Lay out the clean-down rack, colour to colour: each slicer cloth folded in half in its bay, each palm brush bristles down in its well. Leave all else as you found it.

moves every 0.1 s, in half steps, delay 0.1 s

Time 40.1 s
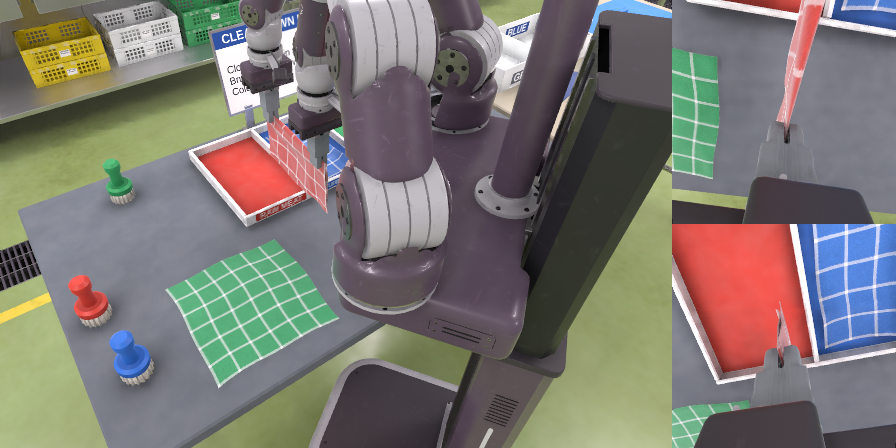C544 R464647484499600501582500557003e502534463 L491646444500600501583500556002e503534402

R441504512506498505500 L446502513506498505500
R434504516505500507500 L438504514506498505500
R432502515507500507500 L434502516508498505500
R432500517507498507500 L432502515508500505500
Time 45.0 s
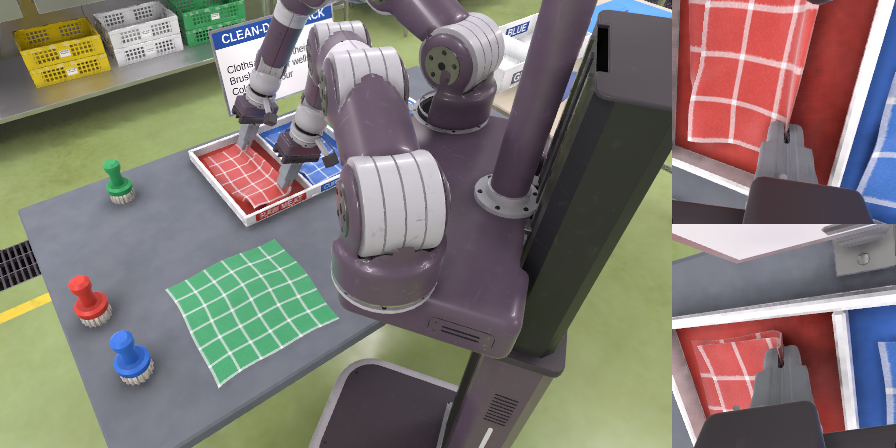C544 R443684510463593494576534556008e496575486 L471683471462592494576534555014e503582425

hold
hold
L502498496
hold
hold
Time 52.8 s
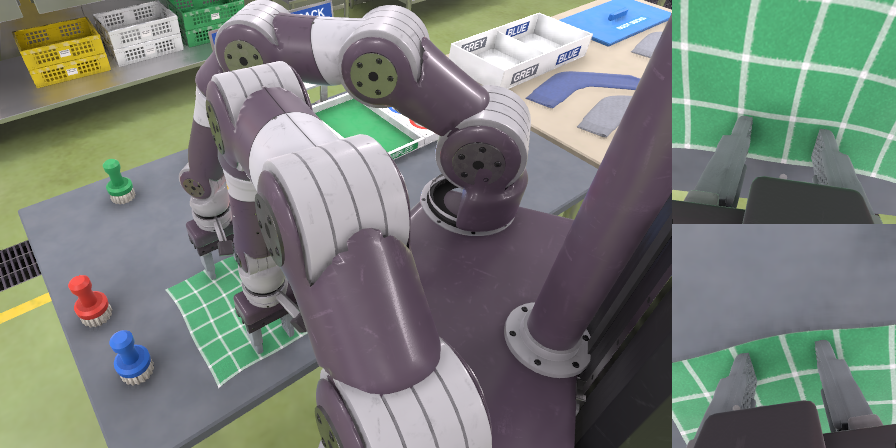C544 R448687412500600500582500557050e478568402 L475687371500600500583500556050e484563353

hold
R502504496500500500497 L500502500502500500497
hold
R502504496500500500497
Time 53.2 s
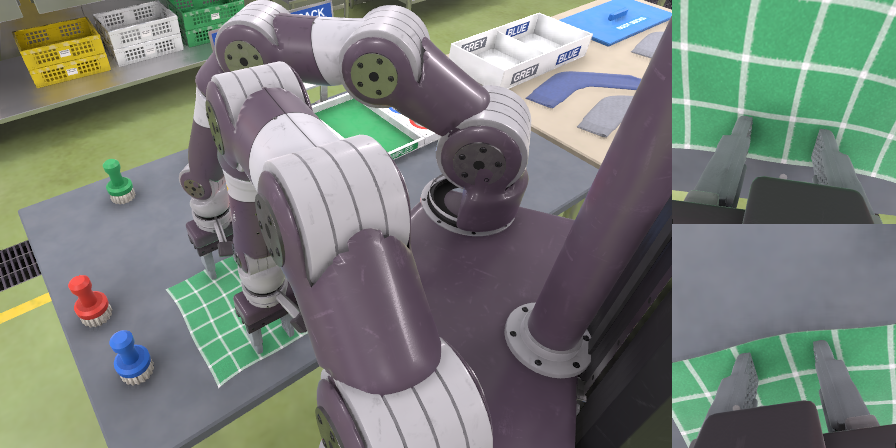C544 R448687411500600500582500557047e478568402 L475687371500600500583500556048e484563353

L500502498500500500497
R502504496498500500497
L500502498500500500497
R502504496498500500497
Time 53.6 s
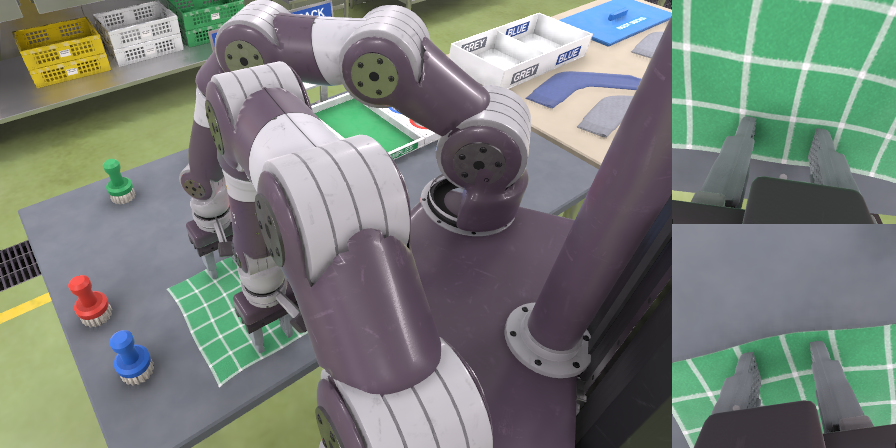C544 R448687411500600500583500556042e478568402 L475687371500600500583500556043e484563353

L500502498500500500497
R502504496500500500497
L500502498500500500497
R500504496498500500497
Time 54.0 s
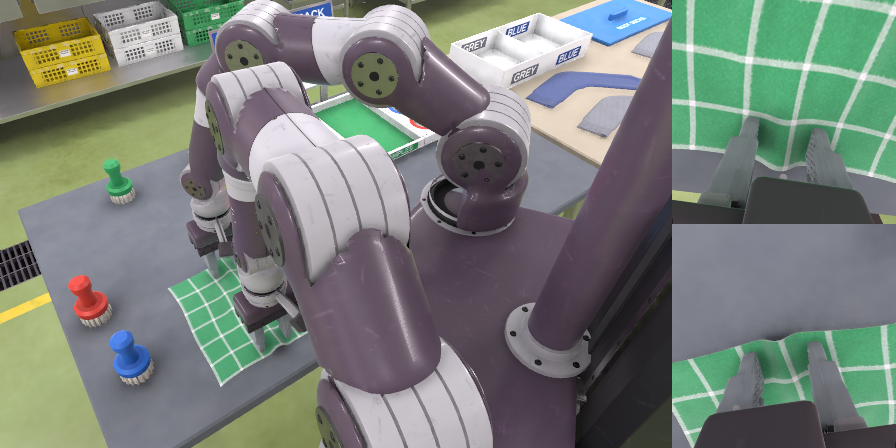C544 R448687411500600500583500556038e478568402 L475687371500600500583500556038e484563353

L500502500502500500497
R502504498500500500497
L500502498500500500497
R500504496498500500497
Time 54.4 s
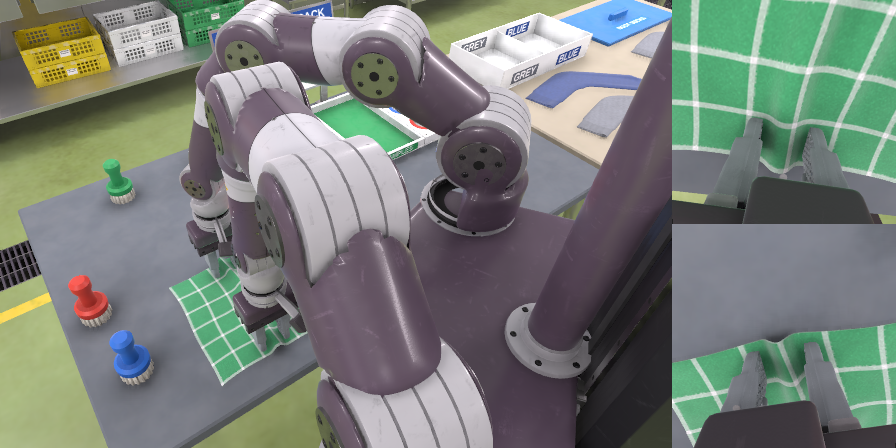C544 R448687411500600500583500556033e478568402 L475687371500600500583500556032e484563353

L502502500500500500497
R502504498500500500497
L502502498502500500497
R502504496498498500497
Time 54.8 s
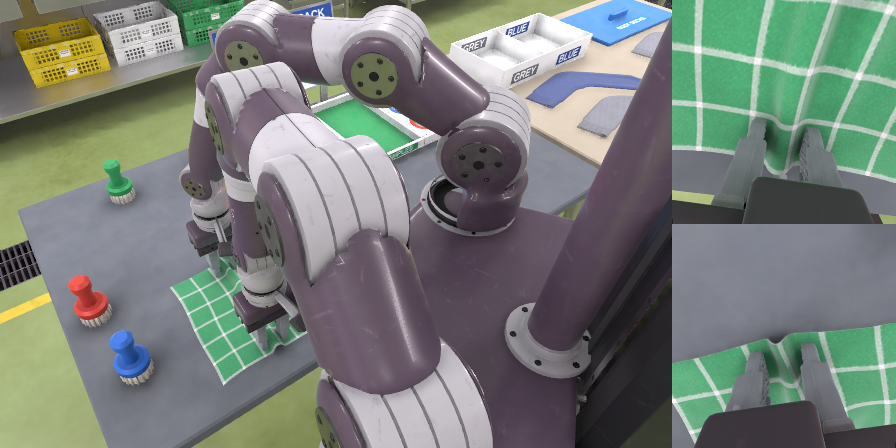C544 R448687411500600500583500556028e478568402 L475687371500600500583500556027e484563353

L502502498500500500497
R502504498500500500497
L502502498500500500497
R500504496500500500497
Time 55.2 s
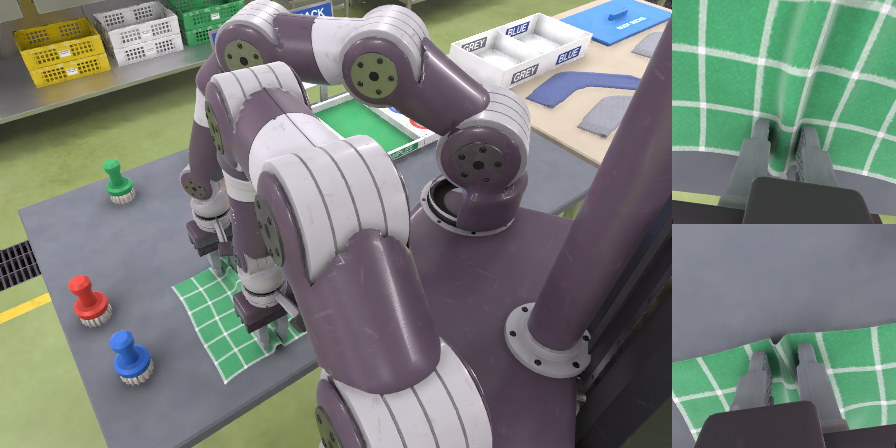C544 R448687411500600500582500557024e478568402 L475687371500600500583500556022e484563353

L500502498500500500497
R502504498498500500497
L502502498500500500497
R502504498500500500497
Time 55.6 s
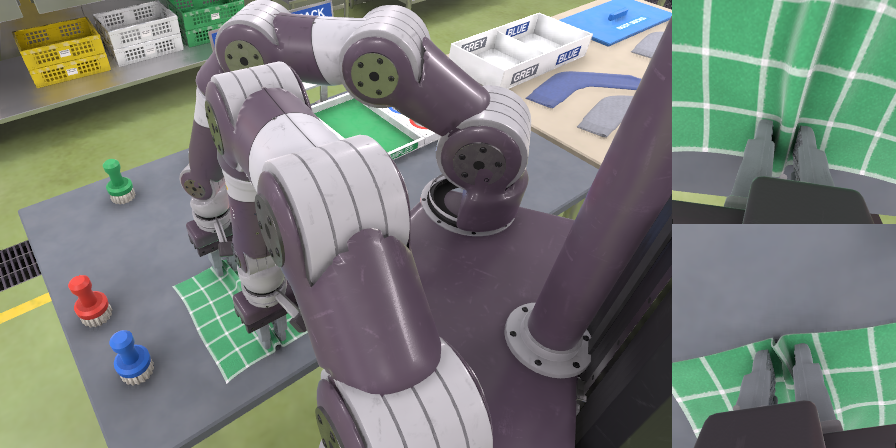C544 R448687411500600500582500557019e478568402 L475687371500600500583500556017e484563353

L500502498500500500497
R500504496498500500497
L502502498500500500497
R502504498500500498497
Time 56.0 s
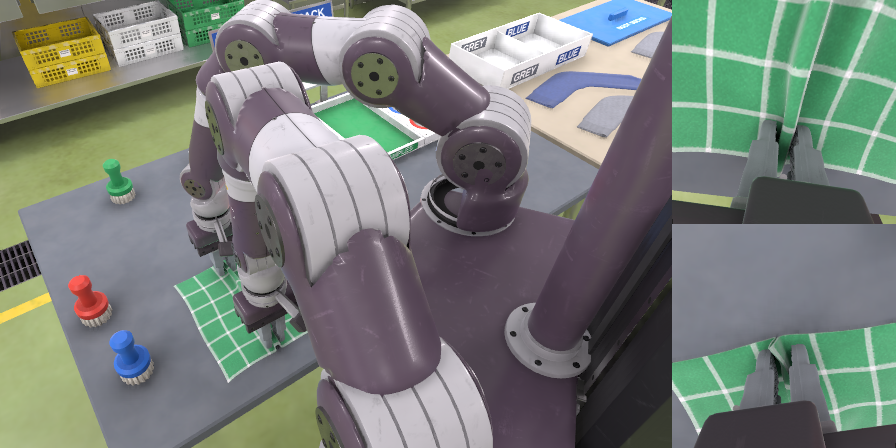C544 R448687411500600500583501556014e478568402 L475687371500600500583500556012e484563353

L500502498500500500497
R500504496500500500497
L500502498502500500497
R502504498498500500497
